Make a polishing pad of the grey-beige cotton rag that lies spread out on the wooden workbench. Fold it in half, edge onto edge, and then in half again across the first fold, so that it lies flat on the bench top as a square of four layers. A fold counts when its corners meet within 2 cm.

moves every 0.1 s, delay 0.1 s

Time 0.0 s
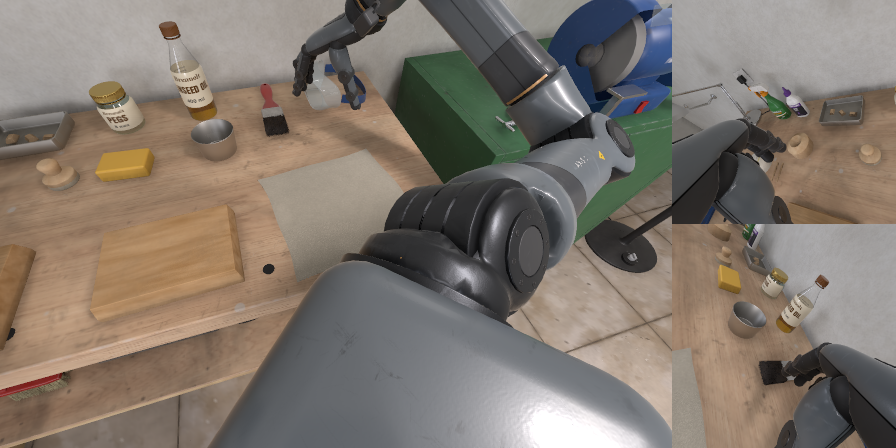C554 R497569376500600500412500548096t517487622i529606624m506607625r482607621e583562324 L376522302499600500588500453096t517513622i529394623m506393625r482393621e407509209

hold
R500497500 L500497500
R500490500e500491500 L500490500e500491500
R500482500e500482500 L500482500e500482500
R500476499e500477500 L500476499e500477500
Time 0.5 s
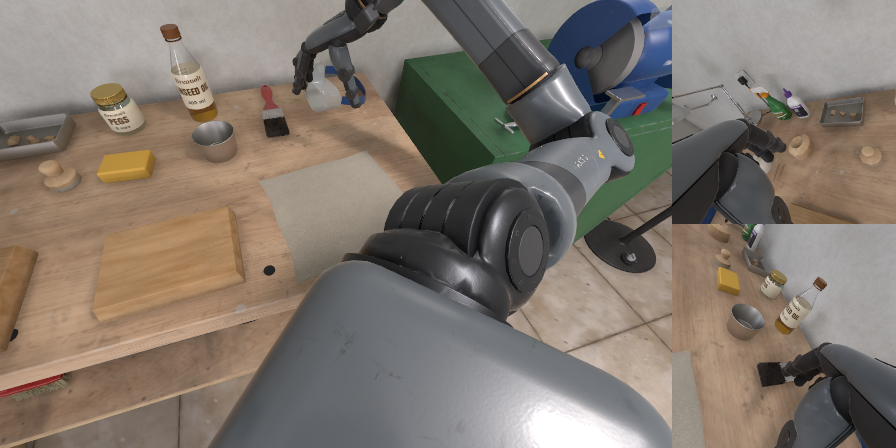C554 R497568376500600500412500548096t517487622i529606624m506607625r482607621e583563324 L376521302500600500588500453096t517513622i529394623m506393625r482393621e408510209

R500474499e500477501 L500475499e501477501
R500475500e500477501 L500476500e501477501
R500482500e501480499 L500482500e499480499
R500490500e501486498 L500489500e498486498
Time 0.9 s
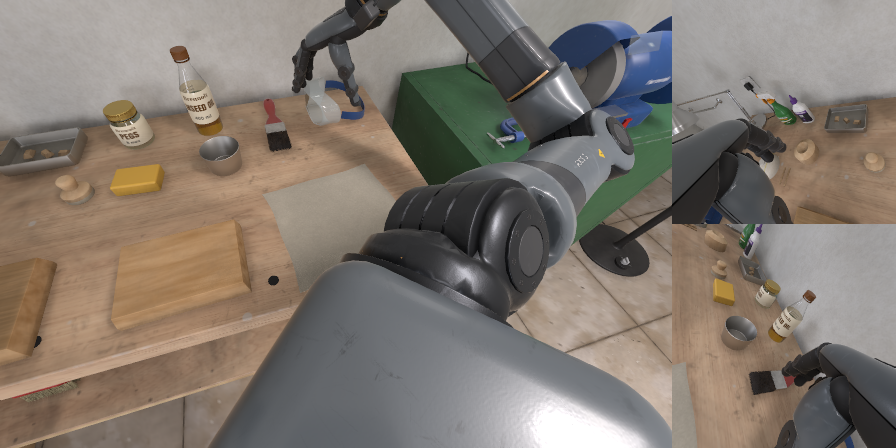C554 R497567376500600500412500548096t517487622i529606624m506607625r482607621e583562325 L376521302499600500588500453096t517513622i529394623m506393625r482393621e408508209

hold
hold
hold
hold
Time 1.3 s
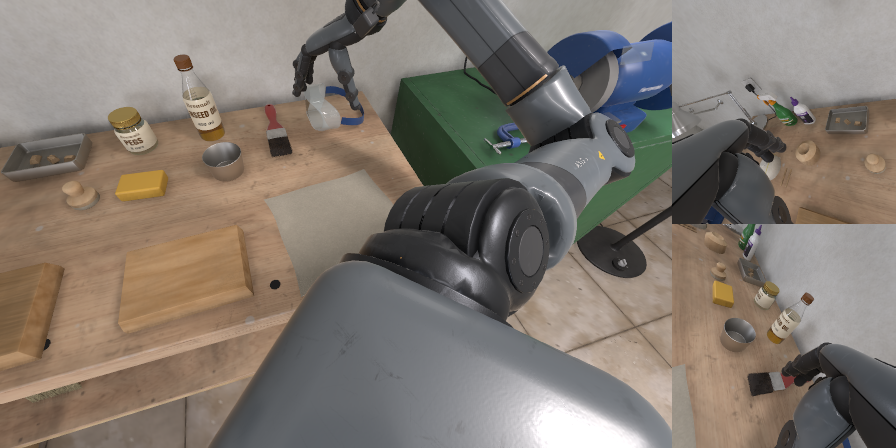C554 R497569376500600500412500548096t517487622i529606623m506607625r482607621e583562324 L376522302500600500588500453096t517513622i529394623m506393625r482393621e407509209

L503500499500498500500r500501500
R498503497500497500500t500506502i499494501m500494500r501494500 L510505494500489500500t500495502i499506501m500506500r501506500
R497506494500495500500t500511502i499489501m500488500r501488500 L518510490500479500500t500489502i499511501m500512500r501512500
R496507493500494500500t500512501i499489501m500488500r501488500 L522511488500474500500i499511501m500512500r501512500
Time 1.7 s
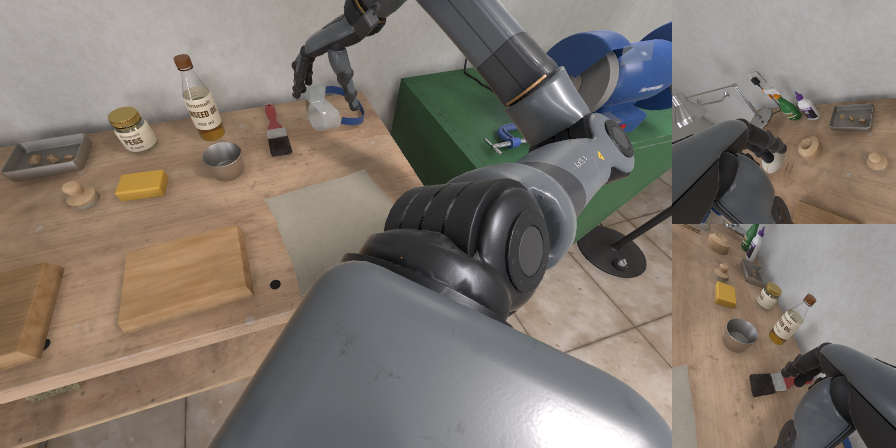C554 R496569375500600500411500545096t517490623i529602625m506604625r482603621e583562324 L379523301500600500593500463096t517510623i529398625m506396625r482397621e408508209

R496507494500494500500t500511500i499488500m500488500r501489500 L523511489500473500500t500489500i499512500m500512500r501512500
R495507494500494500500t500510500i499488500m500488500r501488500 L522512489499473500500t500490500i499512500m500512500r501512500e509489508
R495507493500494500500t500511500i499489500m500488500r501488500 L521513490499473500500t500490500i499511500m500512500r501512500e513484508
R495507493500494500500t500513500i499489500m500488500r501488500 L522513490499473500500t500489500i499511500m500512500r501512500e516483509
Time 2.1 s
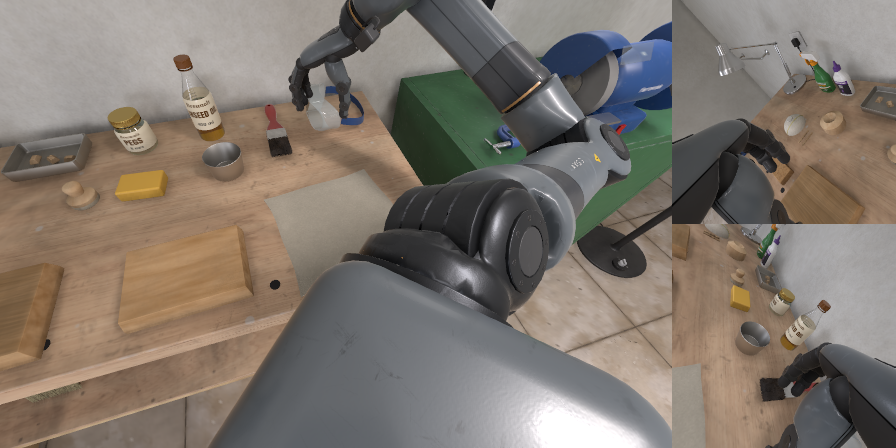C554 R494573372500600500407500537065t517505624i527586625m506588625r484587621e583564324 L389529296499600500600501502067t517496624i527414625m506413625r484413621e410505210

R496507493500494500500t500510500i500495500m500495500r500495500 L522513490500472499500t500490500i500505500m500505500r500505500e516485510
R496506493500494500500t500503500i500495500m500495500r500495500 L521512490500472499500t500492500i500505500m500505500r500504500e516487511
R495505493500494500500t500502500 L519513491500473500500t500494499i500505499m500503499e515489512
R495505493500494500500i500497500m500498500 L519514492499473500500t500501500i500502500m500502500e518488512
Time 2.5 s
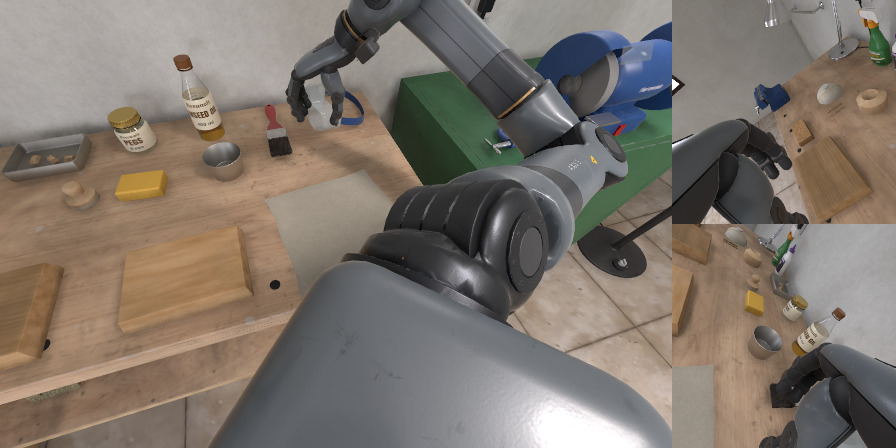C554 R492576369500600500404500528047t517515624i526578625m506578625r485578621e582565324 L399535292499600501589500547045t517484624i526423625m506422624r485422621e418497215

R495505493500494500500t500510499i499493499m500497499 L519514492499473499500t500497500i500503500m500502500e521485512
R495505493500494500500t500501500i500499500m500499500 L519513492500473499500t499500500i500499500m500500501e522486511
R495504493500494500500i500502500 L519513492500473500500t500499500i500499500e521489511
R495503493500494501500 L518513492500473500500e519492511
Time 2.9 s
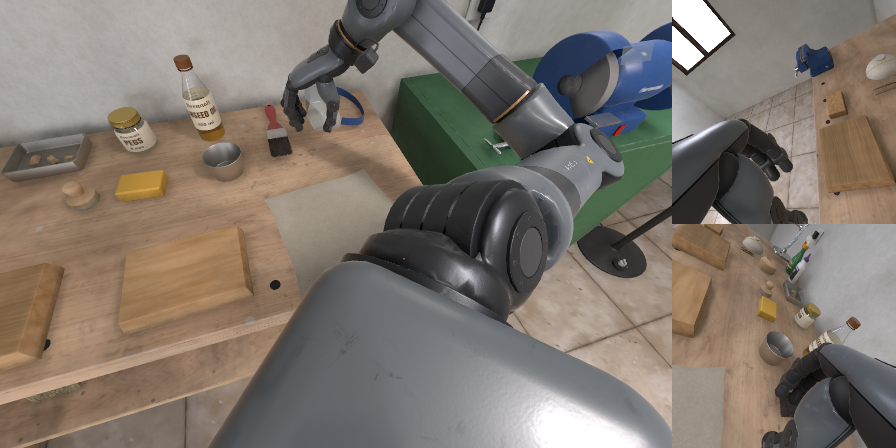C554 R490578367500600500402500520039t517519624i526574625m506576624r485577621e582566324 L406540289500600500567500574043t517483624i526424625m506423625r485422621e424493219

R495503493499494501500 L517513493500473500500e516494511
R495503493499494500500 L517514494500473499500e512497510
R495503493500494499500 L517515495500473499500e508500509
R495503493500494500500 L516515495500473499500e504503508
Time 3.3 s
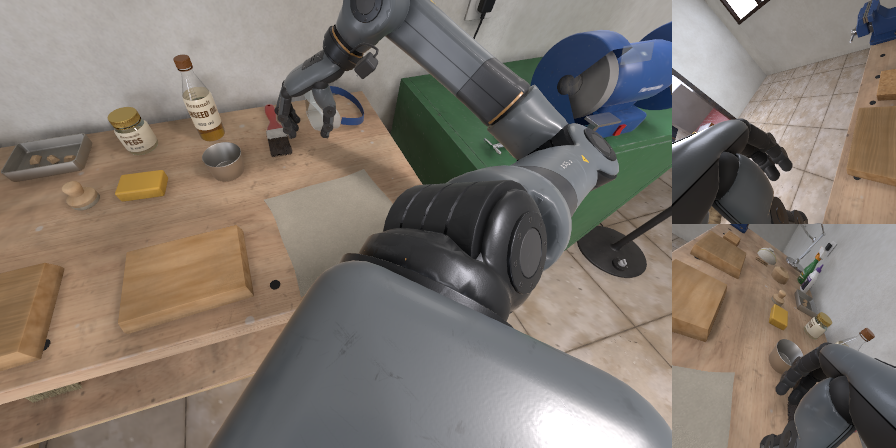C554 R488579363500600500401500510044t517517624i526577625m506577625r485577621e581567325 L415547286499600501527500596044t517483624i526423625m506423625r485422621e432490224

R495502492500494500500 L516515496499473499500e499506507
R495502492500494500500 L516515497499473500500e495507505
R494502493500494500500 L516516498500474500500e494507503
R494502493500494500500 L516516499500473500500e494506501
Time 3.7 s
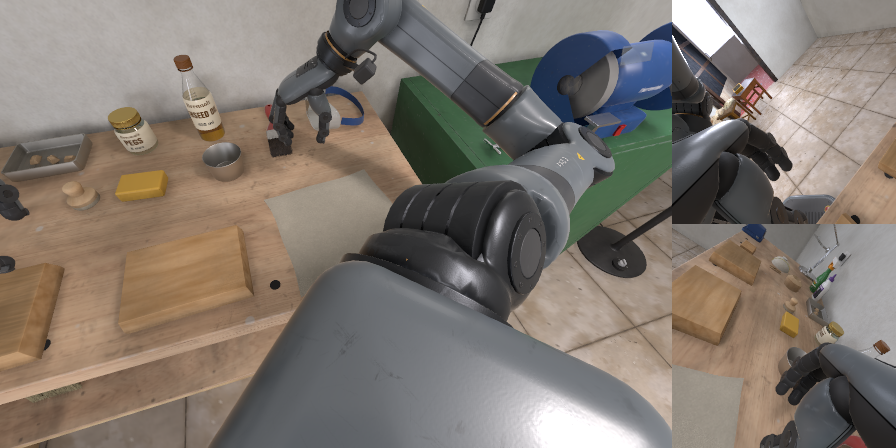C554 R486580360500600500400500501044t517517624i526577625m506577625r485577621e580567326 L422554285499600500488500599044t517483624i526423625m506423625r485422621e431492226

R495501492500494500500 L517516500500473499500e493505500
R495501492500494500500 L518516500500473499500
R495501492500494500500 L519516500500473500500
R494501492500494500500 L520516501500473500500
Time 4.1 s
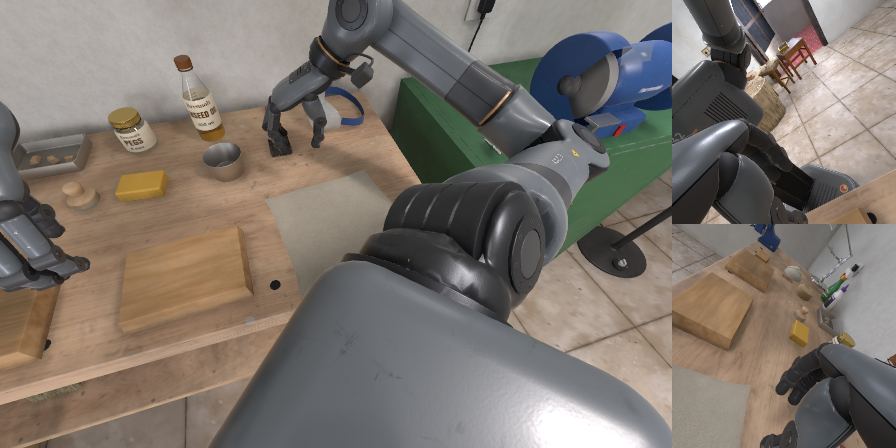C554 R483581357500600500400500492044t517517624i526577625m506577625r485577621e579567327 L429561285499600500450500586044t517483624i526423625m506423625r485422621e429494226

R494500492500494500500 L522516502500473500500
R494500492500494500500 L524516505500473499500
R494500491500494500500 L528516508501473499500
R494500491500494501500 L531516511501473500500
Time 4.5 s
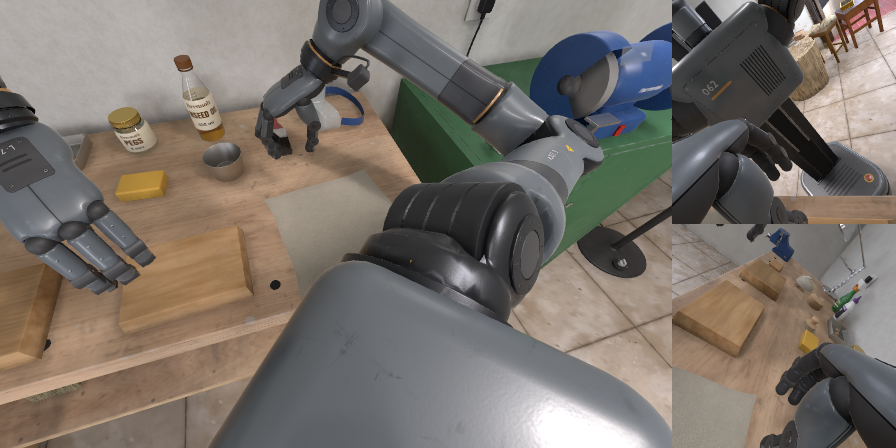C554 R481581354500600500401500484044t517517624i526577625m506577625r485577621e578566329 L438567287500600499423500564044t517483624i526423625m506423625r485422621e427495224

R494500491500494501500 L533516513500473500500
R494499491500494500500 L535517516500473500500
R494499491499494500500 L537518517501474500500
R494501491499494500500 L537520516501474500500
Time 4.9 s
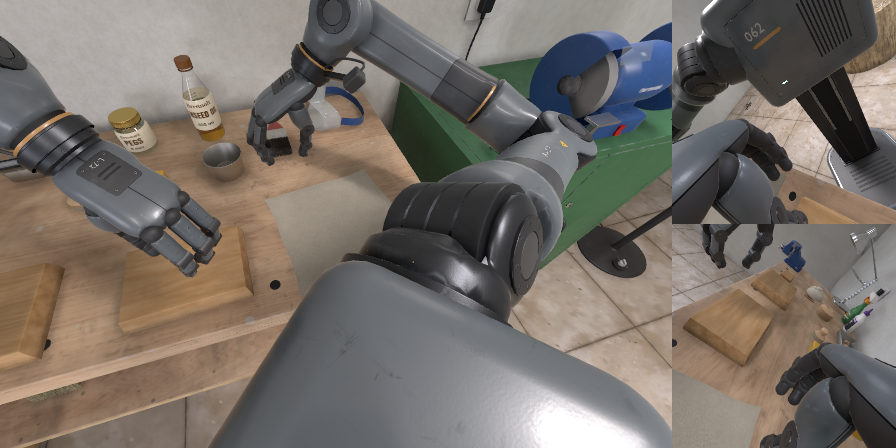C554 R478581350500600500403500475044t517517624i526577625m506577625r485577621e576566331 L452575293500600499404500528044t517483624i526423625m506423625r485422621e427494224

R494503492500494500500 L538521515501475499500
R494508492500495500500 L539523515501477499500e507501507
R495515492500495500500 L539524515501479499500e508503511
R496521493500495500500 L539526516502481499500e507506513
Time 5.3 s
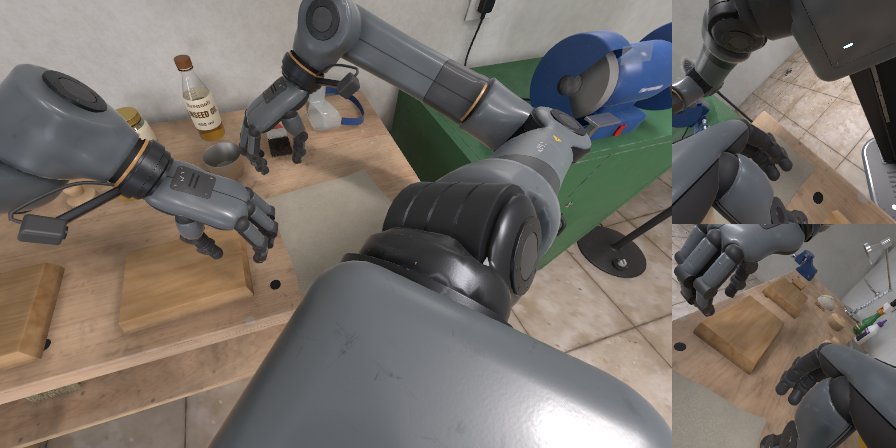C554 R476584347500600500406500467044t517517624i526577625m506577625r485577621e575565332 L469584300501600499400501492044t517483624i526423625m506423625r485422621e429494227

R496525493500496500500 L539526516502482499500e505509515
R495529493500496500500 L539527515501482499500e505512517
R496528494500496500500 L536526513501484499500e505513516
R498518497 L523516508502490499500
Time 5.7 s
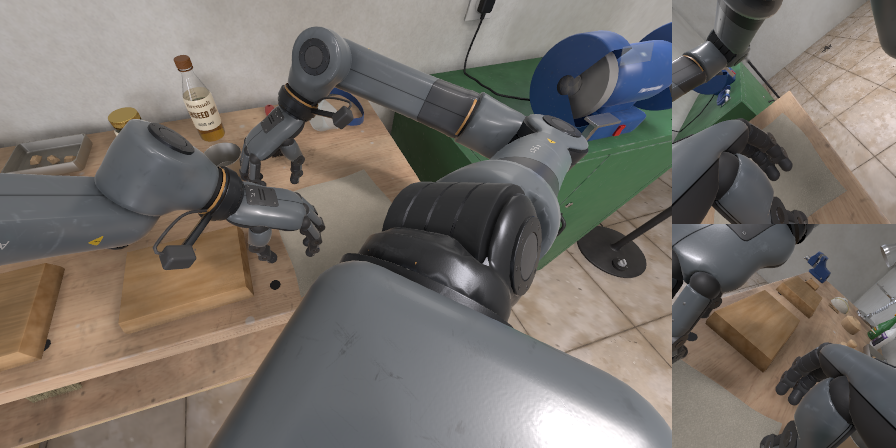C554 R474595344501600500408501461044t517517624i526577625m506577625r485577621e575567332 L485596307502600500406502465044t517483624i526423625m506423625r485422621e432498233

L509506503
L501500500501500500500
hold
hold
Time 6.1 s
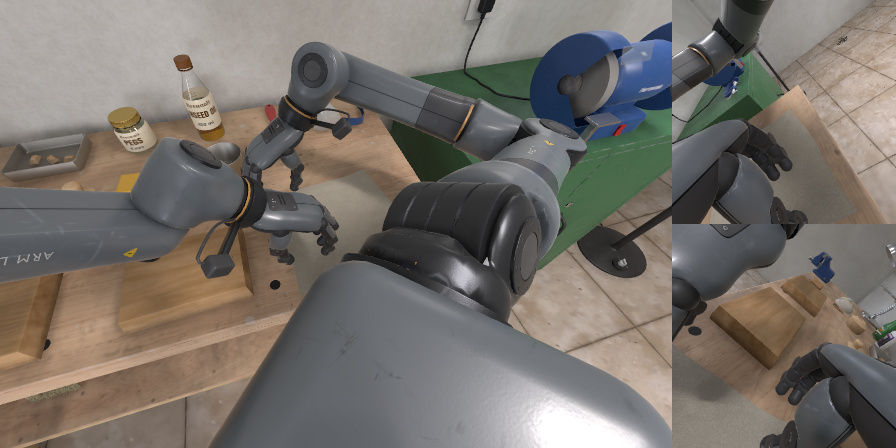C554 R474598343500600500408500460044t517517624i526577625m506577625r485577621e575568331 L489598308503600501409503460044t517483624i526423625m506423625r485422621e433500236

R498510500 L498510500
R495520500500501501500 L496520498501501500500
R493525500 L495525497
R494524499500501500500 L495523498500501500500
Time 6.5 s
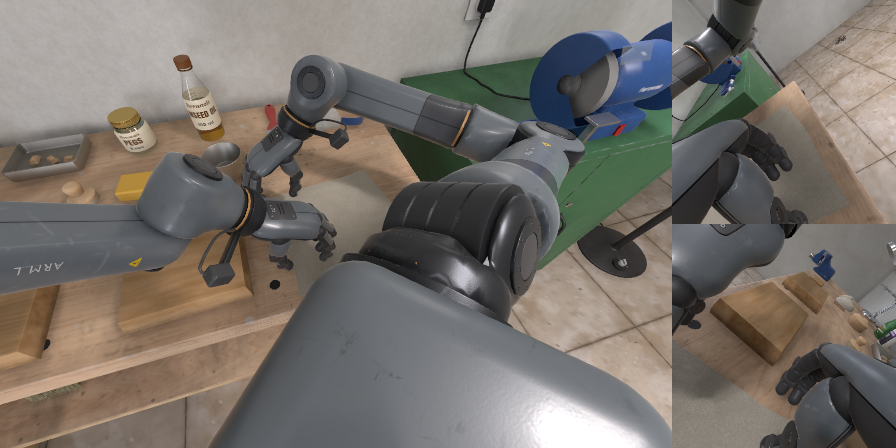C554 R472605343500600500408500461044t517516624i526577625m506577625r485577621e574570331 L488605308503600502408503460044t517483624i526423625m506423625r485422621e430505238

R497518499 L497517499500501500500
R500511500 L499512500
R501508500 L500509500
R500510500 L500510499
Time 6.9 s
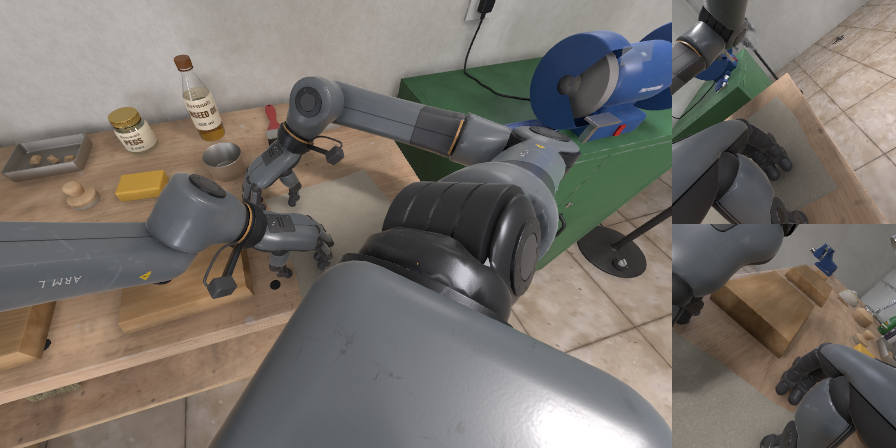C554 R471610344500600500408500461044t516516624i526577625m506577625r485577621e574571331 L487610308503600502408503461044t517484623i526423625m506423625r485422621e429509240

R500510501 L500511500
Rt501501500m500501500
hold
Lm500500499
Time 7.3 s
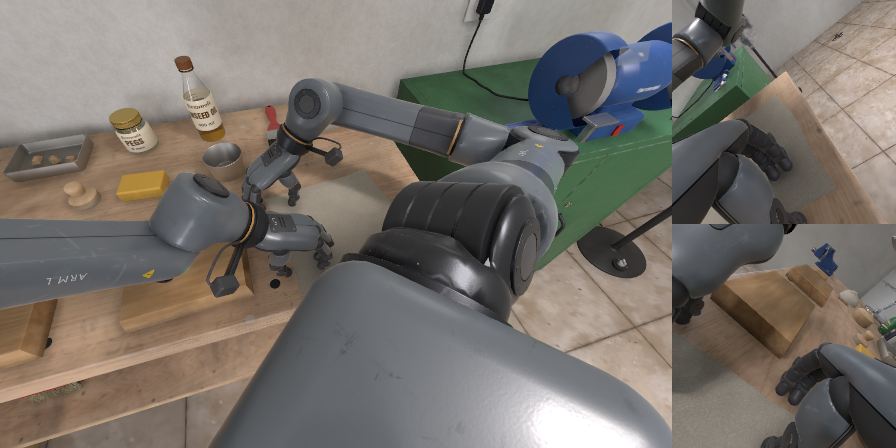C554 R470610344500600501408500461044t516515623i526576624m506576624r485577621e573571332 L487610309501600502408502461045t516484623i526423625m506423625r485422621e430508241

R501509501t502502500 L499509500
R501505501m500501500 L499505500
R501501502t502504500i500498500m500498500r500497500 L499502500t501498500i500503500m500503500r500503500
R502500502t501503500i500498500m500499500r501494500 L501501501t501498500i500502500m500501500r501506500
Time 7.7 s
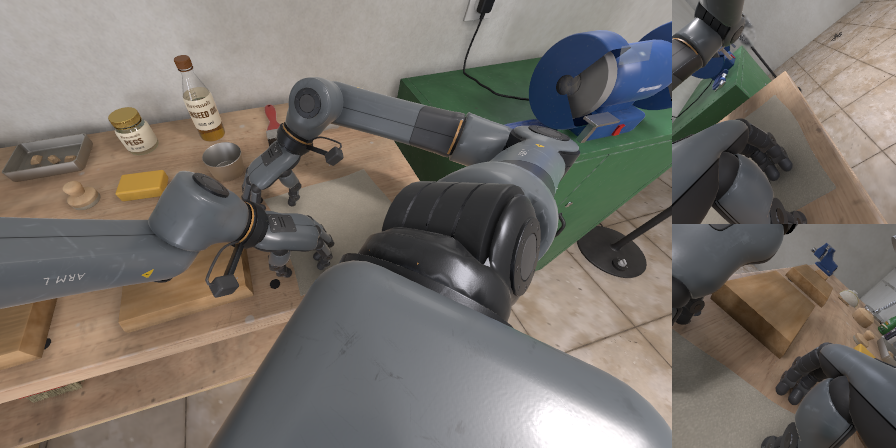C554 R471610343500600500408500461044t516516623i526577625m506577624r485577621e574570331 L487610308501600501408502461044t516483623i526423625m506423624r485422621e430508240

Rt501507500i500496500m500498500 L502501501t501494500i500504500m500501500
R503501500t500508499i500495499m500498499r500496500 L503501501t500491499i500504499m500501500r500504500
R503501501t500506500i500497500m500498500r500497500 L504501501t500493500i500503500r500502500
R503501502t500502500i500497500m500496500 L504501501t500492499i500503500m500503500r500503500
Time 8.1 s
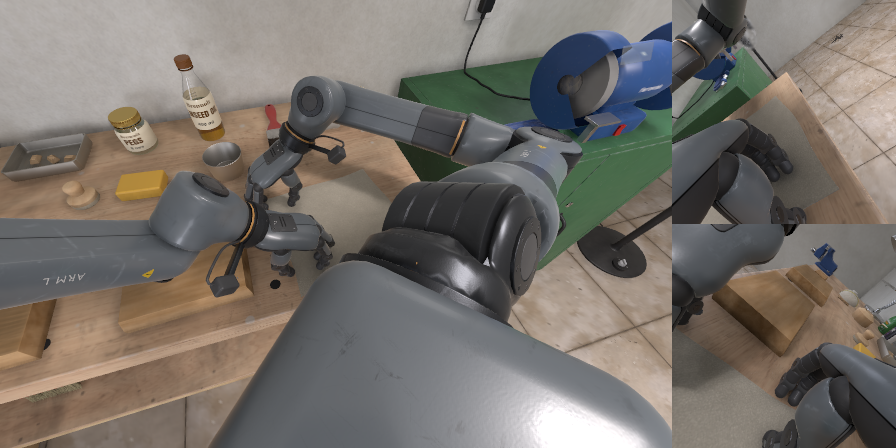C554 R472610344500600500408500461033t517523623i526572624m506574624r485570621e575571330 L488610308502600502408503461035t517477623i526428624m506425624r485429621e430508240

R503500502t500502501i500497501m500496501r500496500 L503501501501500498500t500496500i500502500r500503500
R503501501500500501500t500502500i500496500m500496500 L503501501t500494499i500504499m500503500r500503500
R503501501t500503500i500495500m500495500r500495500 L503501501t500497500m500503500r500503500
R503501501t500504500i500495500m500495500 L503501501500500499500t500495499i500503500m500503500r500503500
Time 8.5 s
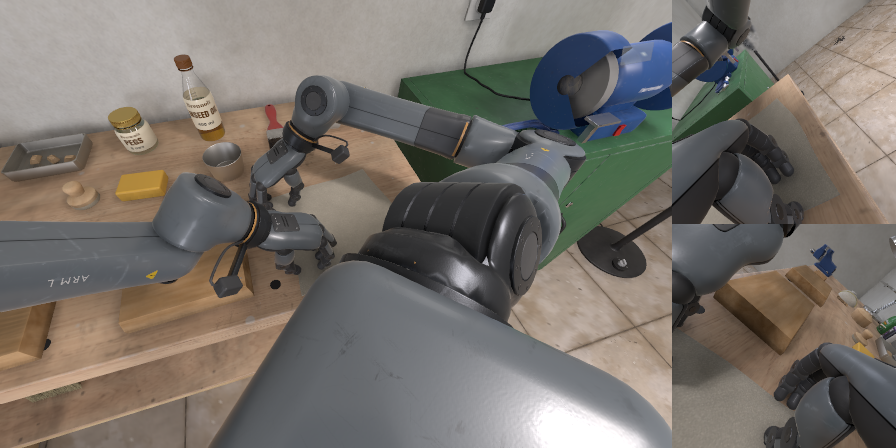C554 R473610344499600500408499461027t517525623i525568625m506570624r486567621e576571329 L489610308504600502408505461028t517474623i526431624m506428624r486432621e430509240

R503501501i500495500m500495500r500494500 L503501501t500498500
R503501501t500502500i500495500m500495500r500494500 L503501501t501495499i500502500m500502500r500502500
R503501501t500503500i500495500m500495500r501494500 L503501501501500499500t501495500i500503500m500503500r500502500
R503501502499500501500i500495500m500495500r501494500 L503501502t501495499r500502500
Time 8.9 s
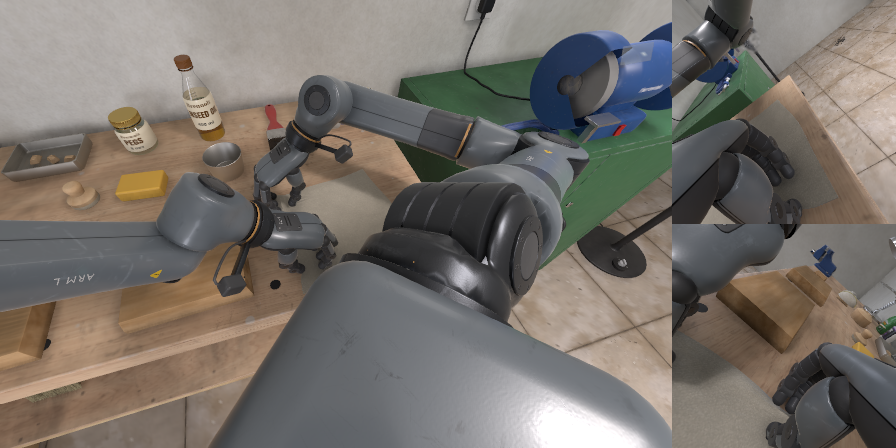C554 R474610344499600500408499461017t517530623i525563625m506564625r486560621e576571328 L490610309505600502408505461022t517471622i525434624m506431624r486435621e430510240

R503501502t500503501i499495500m500495500r501494500 L503501502t500496500i500503500m500503500r500502500
R503501502t500503500i499494500m500495500r501494500 L504501502t500496499i500503499r500503500
Rt500504500i499494500m500495500r501494500 Lm500502500
Rt500505500i499494500m500495500r501494499 Lt500497500i500502500m500502500r500502500
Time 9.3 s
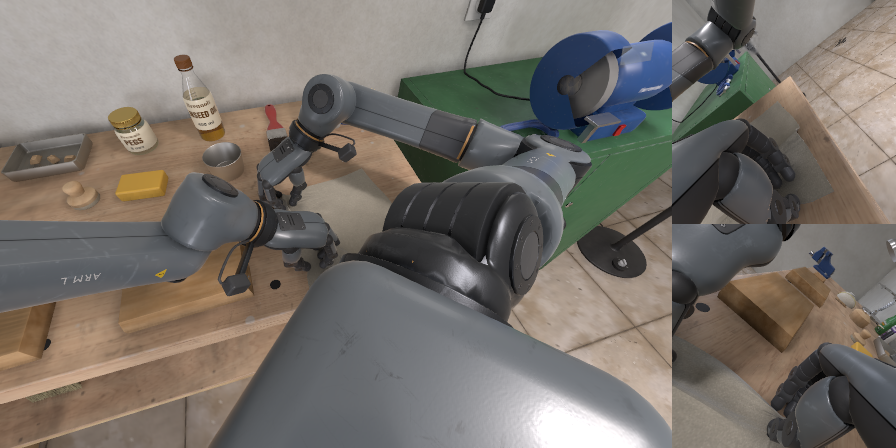C554 R475610345498600499408498461006t517534623i524555625m506557625r487552622e577572327 L491610309505600503408506461013t517466622i525438623m506434624r486438621e430511241

R501501500i499494499m500495500 Lt500498500
Rt500505500i499494499m500495500 L500500500t500498500i500502500m500502500r500502500
Rt500506500m500494500r500499500 Lt500497500i500502500m500502500r500502500
Rt500502499m500493499 Li500502500m500502500r500502500
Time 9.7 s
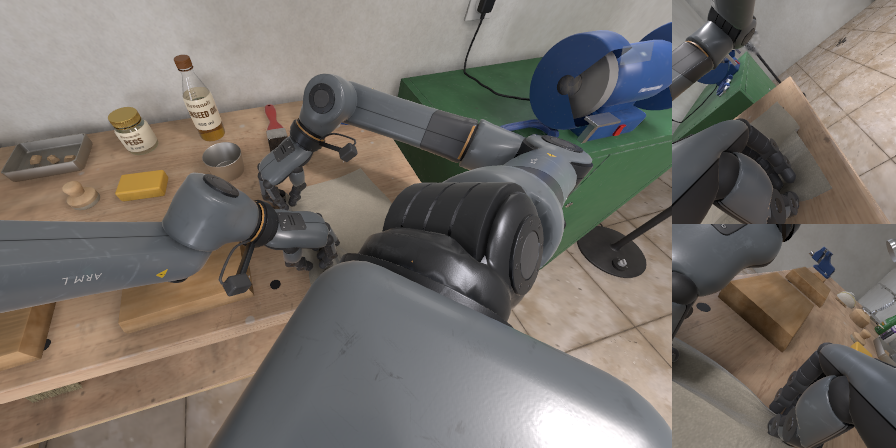C554 R476609345498600499408498461001t517535624i524552625m506554626r487548621e577572327 L491610309505600503408506461010t517464622i525440623m506436624r486440621e430511241

Rt500507498i500495498m500497498 Lt500497500i500502500m500502500r500502500
Rt501513496i499492497m500496497 Li500503499m500503499r500503500
Rt501515496i499491497m500496498 Lt500497499
Rm500495498 Li500502500r500502500
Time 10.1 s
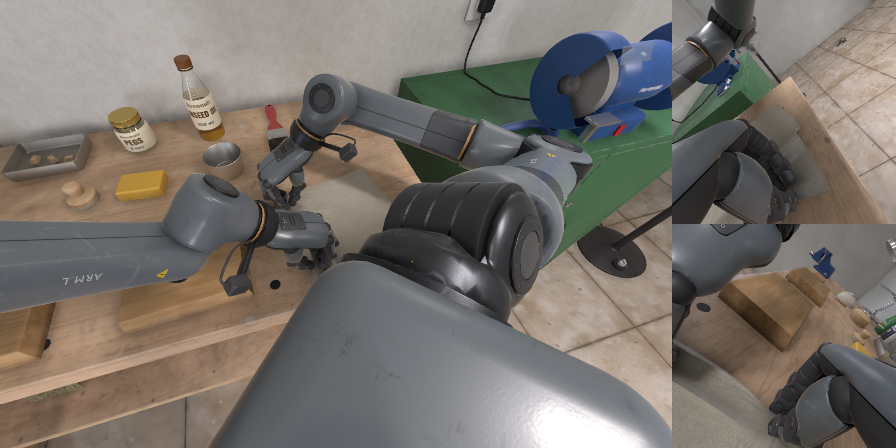C554 R476609345498600499408498461000t516536624i524552625m506552625r487548621e577572327 L491610309505600503408506461004t517461622i525442623m506439624r486443621e430511241

hold
R500501500t502519494i499488496m500494497 L500499500t501494498i500504499m500503500
R500496500t504531487i499482492m500490495 L500494500t502483492i499511496m500506498r500501500
R500492500t506541479i498476488m500487493 L499490500t504473486i499516493m500509497
R498489499t506541478 L498488500i499515493m500508497r500501500
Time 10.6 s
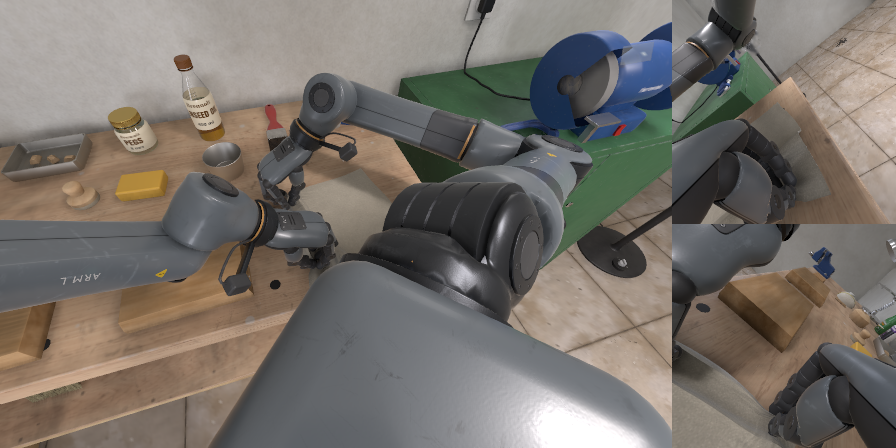C554 R476609345498600499408498461000t516536624i524550625m506552626r487548621e577572327 L491609309505600503408506461000t518455620i524445623m506443623r487444621e430510240

R497488499 L498489498i499516493r500502500
R496488498m500486492 L496489498t500511506i500498502m500499503r500504500
R496490498 L496490498t500508505i500500501m500501502
R497494499 L497494499t500505504i500502501m500502502
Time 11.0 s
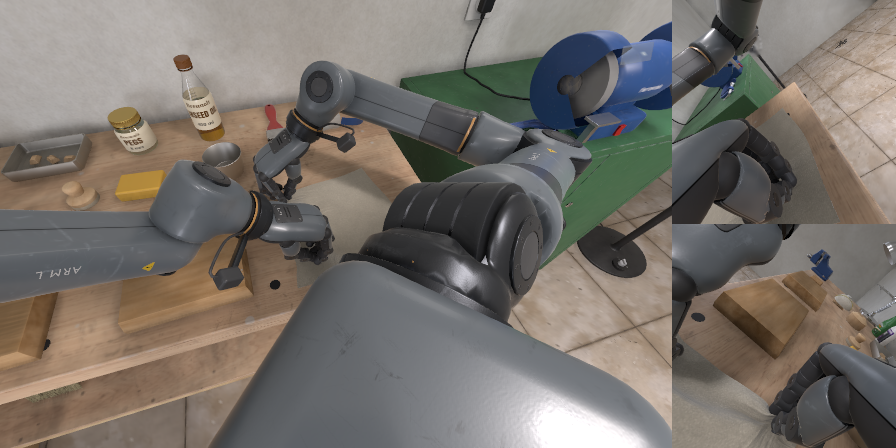C554 R474603344498600499408498461000t514539624i524550625m506552626r487548621e576570329 L490603309505600503408506461000t517455621i524444624m506445624r487447621e430505238

L499498499i500504500m500504500
Li500504500
L500500500t502488496i500506498m500504498
Lt503482493i499509496m500505497
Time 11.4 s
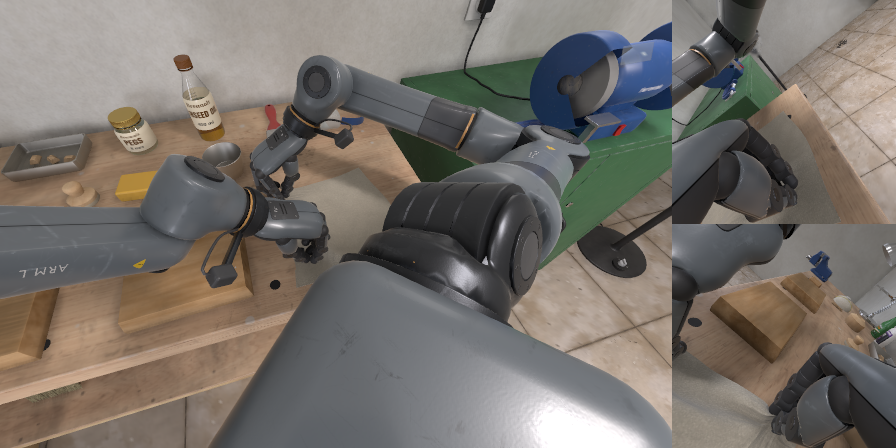C554 R474603344498600499408498461000t514539624i524550625m506552626r487548621e576570329 L489602309505600503408506461000t516459624i524447625m506448625r487449621e430505237

L500500500499500500500t501491497i500504498m500503499
Lt501498500i500501500m500501500
hold
Lt501498499
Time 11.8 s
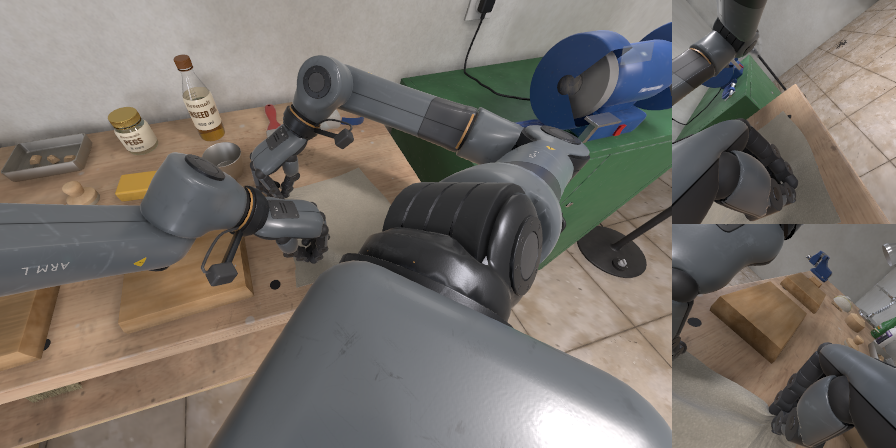C554 R474603344498600499408498461000t514539624i524550625m506552626r487548621e576570329 L489602309505600502408506461000t516457624i524446625m506448625r487449621e430505238

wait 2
Lt501496499i500503499m500502499
Li500502499m500501499
L499500500500501500500t500503500i500496500m500495500r499494501
R500501500 L497500501500502500500t500516501i501485501m500488501r499485501
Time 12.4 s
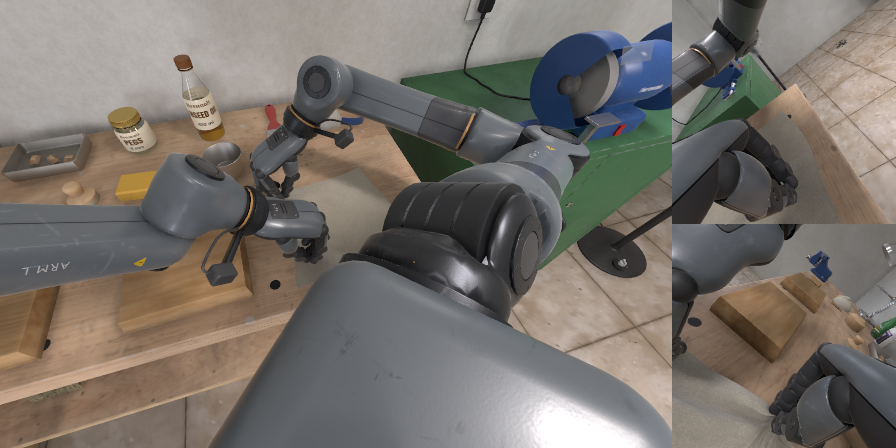C554 R474603344498600499408498461000t514539624i524550625m506552626r487548621e576570329 L489603309505600502408506461000t517458623i524447625m506449625r487449621e430505238

R500502500 L497500501500502500500t501522500i502480500m500478500r498481500
R500503500 L497500501500502500500t500522500i502481500m500483500r498480499
L497500502500502500500m500486499r499488499
R500502499 L497500502500503500500m500493500r499493500
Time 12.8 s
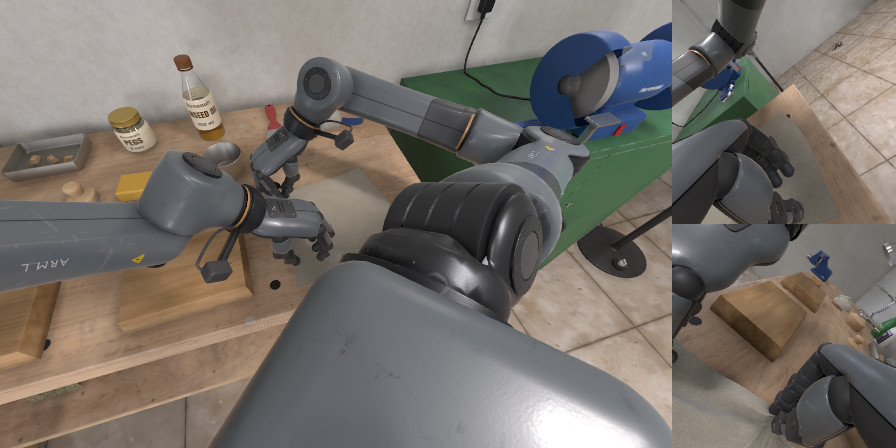C554 R474603344498600499408498461000t514539624i524550625m506552626r487548621e576570329 L488603309505600502407506464036t517479624i526426625m506428625r485427621e431505238

R500502499 L497500501500503500500
R500502500 L497500501500503501500r500499500
R500502500 L497500501500503501500
R500502500 L498501502500503501500
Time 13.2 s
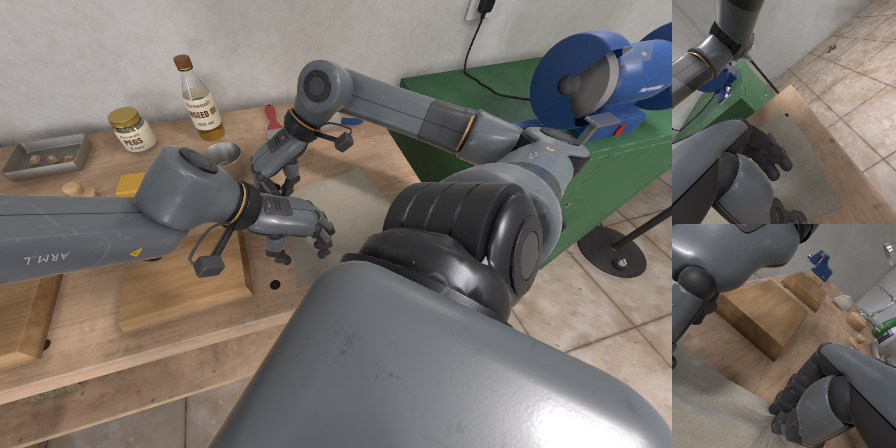C554 R474604344498600499408498461000t514539624i524550625m506552626r487548621e576570329 L487603310505600502405505468044t516483623i526423625m506423625r485423621e431506239

R500502500 L497501502500503500500
R500502500 L497501502500504500500e499505502
L498502501500505501500e498507503
R500501499 L499504500499505501500
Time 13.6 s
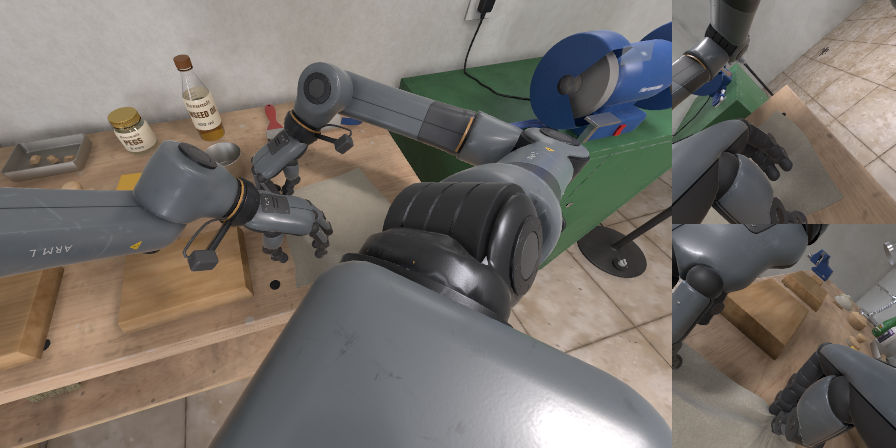C554 R474605344498600499408498461000t514539623i524550625m506552626r487548621e576570329 L486603311504600501404504474044t516483623i526423625m506423625r485423621e431507240

L499509500
L500512500500501500500
L500512500
L500510500
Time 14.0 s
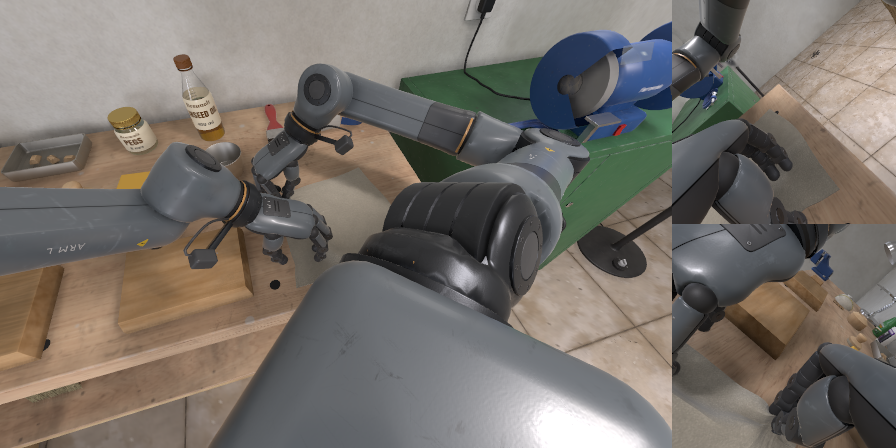C554 R474605344498600499408498461000t514539623i524550625m506552626r487548621e576570329 L485606311504600501403504477044t516483623i526423625m506423625r485423621e431510241

L500508500
L500507500
L500505499
L500504499
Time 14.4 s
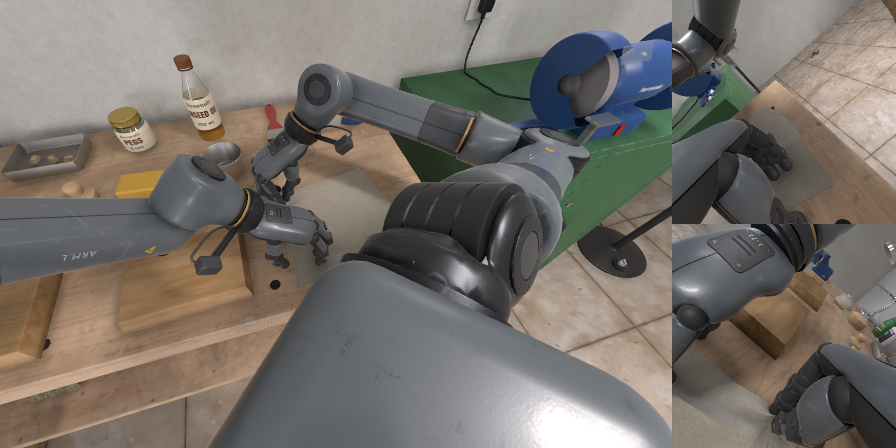C554 R474605344498600499408498461000t514539623i524550625m506552626r487548621e576570329 L485610311503600501403503477044t517483623i526423625m506423625r485423621e431512243

hold
hold
hold
L500502499t500498501i500503500m500503500r500503500
L501502500t500497500m500501500r501506500
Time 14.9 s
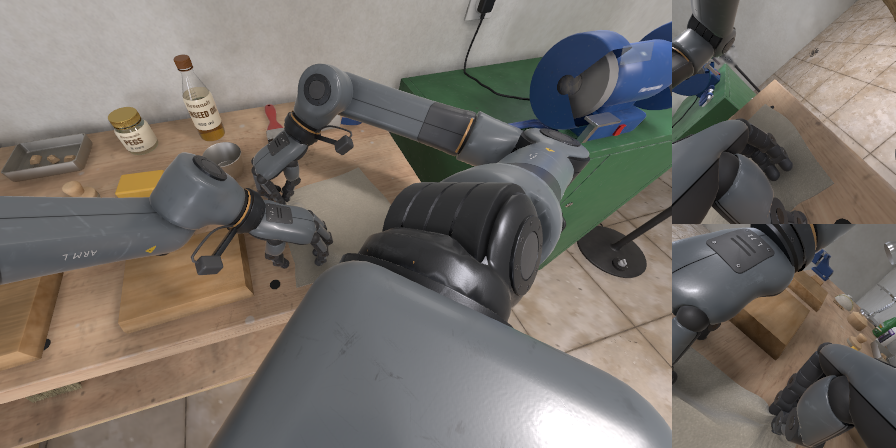C554 R474605344498600499408498461000t514539623i524550625m506552626r487548621e576570329 L485610311503600501403503477044t516483623i526423625m506423625r485423621e431512243

L503502500t501493499i500505499m500502499r501506500
L504503500t501490499i500505499m500503500r500505500
L504502500t501492499i500503499m500502500
L504502500t501492499i500503500m500502500r500502500
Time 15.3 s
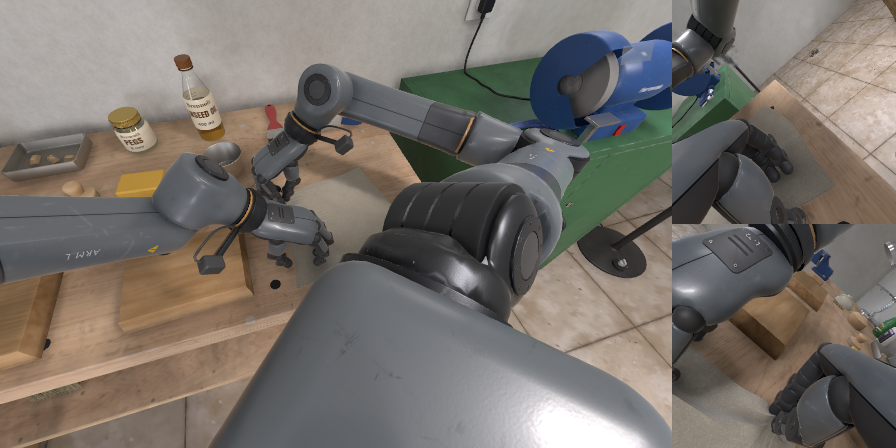C554 R474605344498600499408498461000t514539623i524550625m506552626r487548621e576570329 L486610311503600501403503477035t517479623i526429624m506426624r485430621e431512243

L504502500500500498500t500495500m500502500r500503500
L504502500t500494500i500503500m500503500
L503502500t500497500r500503500
L504502501501500499500t500494499i500504500m500503500r500503500
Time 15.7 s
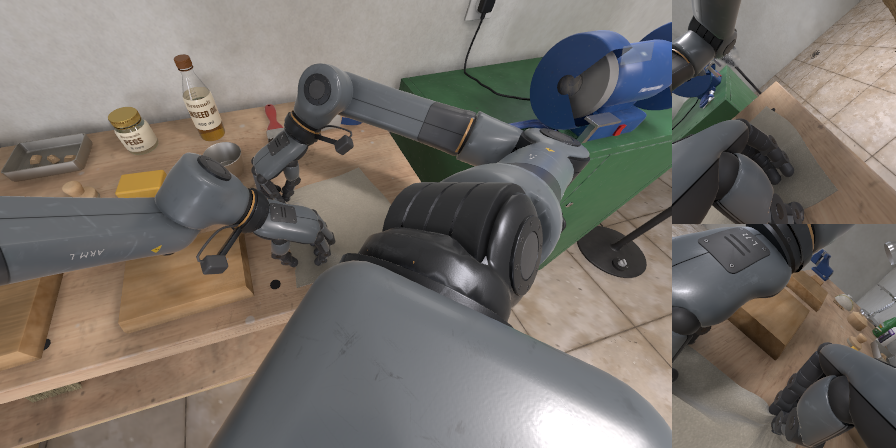C554 R474605344498600499408498461000t514539623i524550625m506552626r487548621e576570329 L487610311504600501403504477028t517474623i526431624m506429624r486433621e431513243

L504502501501500498500t500496499
L504502500t500494499i500503500m500503500r500502500
L503502500t500494499i500503499m500503499r500502500
L504502500r500502500
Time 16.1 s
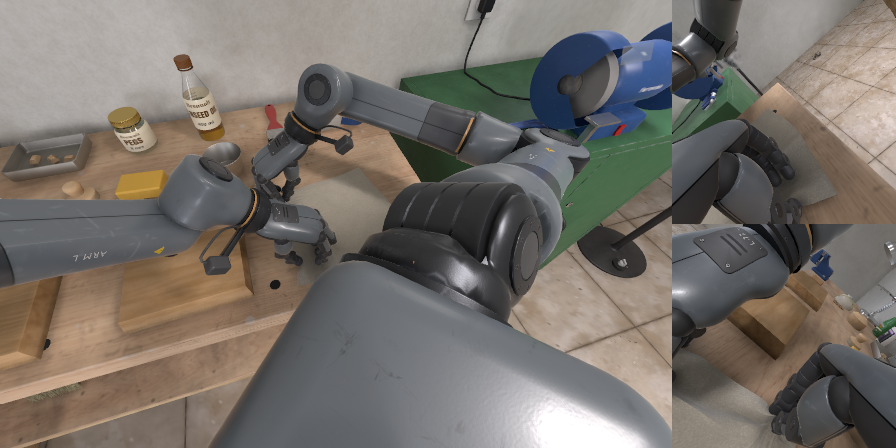C554 R474605344498600499408498461000t514539623i524550625m506552626r487548621e576570329 L489610312505600502403506477019t517470622i525436624m506432624r486436621e431514243

L504502500t501495499i500502499m500502499r500502500e496507501
L504502500i500502500m500502500e494508500
L503501500r500501500e496507501
L502501500r500501500
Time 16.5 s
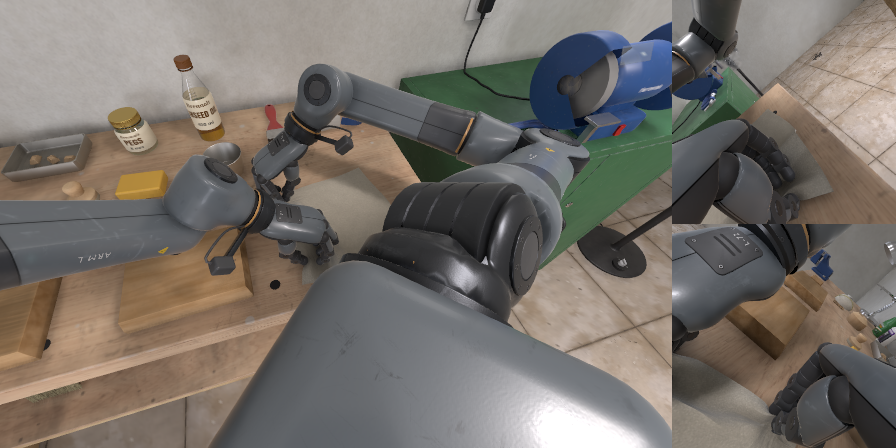C554 R474605344498600499408498461000t514539623i524550625m506552626r487548621e576570329 L490610312505600502403506477014t517466621i525438623m506435623r486438621e430515244

Lt500498500i500501500m500501500r500502500
Li500501500m500501500
Lt500498500
Lt500498500i500502500m500501500r500501500
Lm500501500
Lt500498500m500502500r500501500
Lt500498500i500501500r500502500
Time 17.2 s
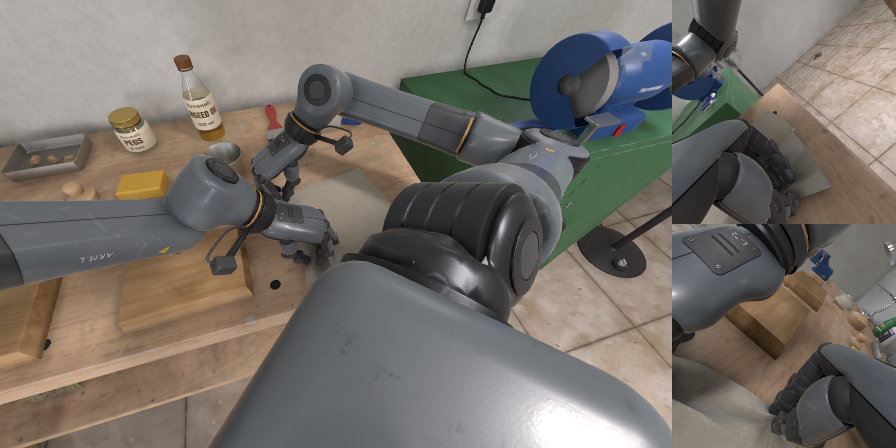C554 R474605344498600499408498461000t514539623i524550625m506552626r487548621e576570329 L490610312506600502403506477008t517463622i525441623m506437624r486440621e430516244

Lt500496499i500502500m500502500
Lt501490497i500506498m500504499
Lt501489496i499506498m500504499r500501500
L500501500t501491497i500506498r500502500
Lm500502499
